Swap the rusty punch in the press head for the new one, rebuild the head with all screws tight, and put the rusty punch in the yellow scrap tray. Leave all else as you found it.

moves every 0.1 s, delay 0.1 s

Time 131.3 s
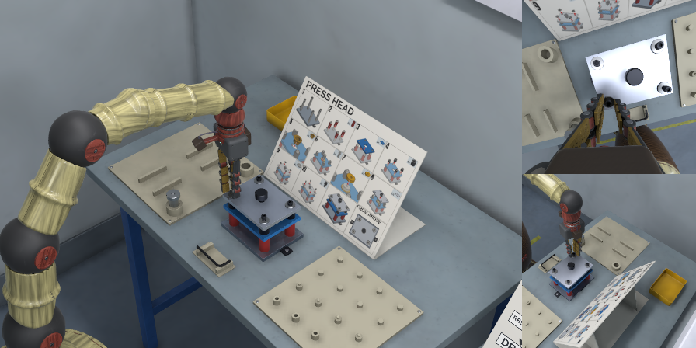C541 R477833629500600500537500407021e409736554

R499498499500558500500
R499499499500558500500
R499499499500558499500
R499499499500558499500
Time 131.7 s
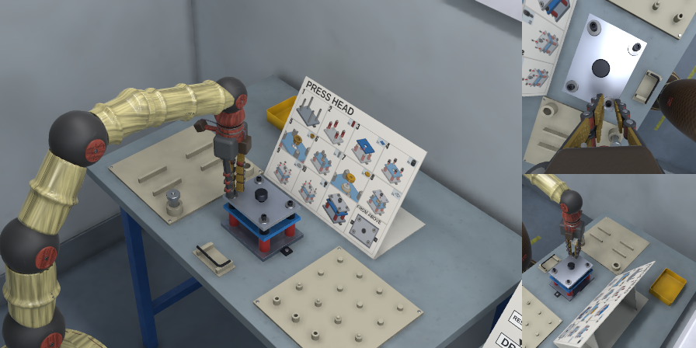C541 R477833629500600500452500412021e409736554

R499498499500558500500
R500498499500558500500
R500498499500558500486
R500499499500558500500
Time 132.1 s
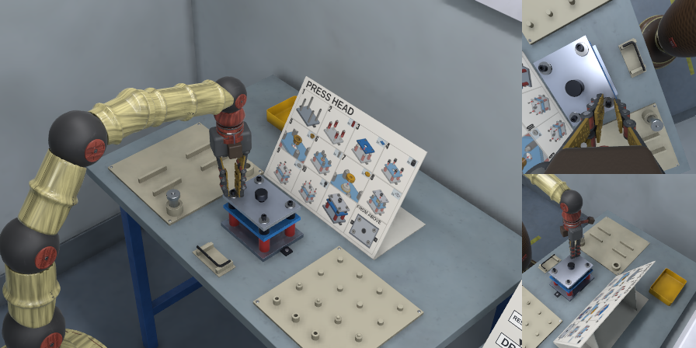C541 R477832629500600500402500480021e409736554

R500498499500554499500
R500498499500534499500
R499498499500512500500
R499499499
